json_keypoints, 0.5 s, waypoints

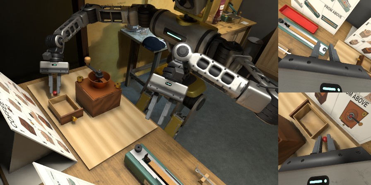R 544 -233 49, 35 54 -77, 84 -55 0, 17. L 462 225 215, 63 23 -74, 34 -94 1, 28. Base. Camera 854 452 643, -63 -49 -61, -70 70 16
{"right": {"points": [501.2, -297.0, 141.1, 528.4, -222.5, 49.2, 559.0, -242.7, 49.3]}, "left": {"points": [386.2, 198.1, 304.2, 470.5, 202.4, 215.5, 454.0, 247.7, 215.2]}, "base": [0.0, 0.0, 0.000]}

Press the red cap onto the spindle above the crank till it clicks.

{"right": {"points": [447.5, -262.3, 263.4, 481.7, -192.5, 171.4, 498.4, -203.5, 171.4]}, "left": {"points": [386.1, 198.2, 304.4, 470.4, 202.6, 215.8, 453.9, 247.9, 215.4]}, "base": [-0.1, 0.0, 0.000]}
